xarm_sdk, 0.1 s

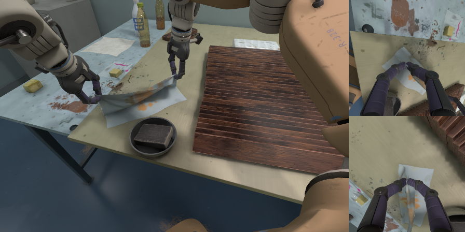R 578 -299 861, 21 0 -98, -98 0 -21, 0, tips 0 -6 146, 0 7 146. L 568 -17 875, 37 -23 -90, 71 -56 43, 0, tips 0 5 146, 0 -7 148. Camera 119 -41 1178, 61 -34 -72, -48 -88 0
right.set_servo_cartesian([578.3, -298.5, 860.8, -168.1, 0.2, -90.1])
right.set_gripper_position(0)
right.move_thumb(0.0, -6.5, 146.0)
right.move_index(0.0, 7.2, 146.3)
left.set_servo_cartesian([568.1, -17.2, 875.0, 154.3, -2.6, 53.1])
left.set_gripper_position(0)
left.move_thumb(0.0, 4.9, 145.9)
left.move_index(0.0, -7.3, 147.7)

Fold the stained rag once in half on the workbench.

right.set_servo_cartesian([597.3, -295.5, 872.7, -164.1, 0.3, -90.1])
right.set_gripper_position(3)
right.move_thumb(0.0, 26.8, 122.4)
right.move_index(0.0, -38.7, 109.0)
left.set_servo_cartesian([592.3, -14.9, 888.1, 150.8, -2.1, 54.3])
left.move_thumb(0.0, -28.8, 121.7)
left.move_index(0.0, 41.2, 106.3)
